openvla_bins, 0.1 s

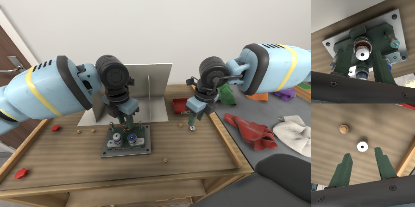R 162 68 452, 0 75 66, 82 -38 42, 41. L -113 74 425, 0 75 66, 86 34 -39, 34. Base. Camera 1288, 0 -75 -66

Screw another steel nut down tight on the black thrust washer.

128 128 128 128 128 128 95 128 128 128 128 96 100 80 128 128 128
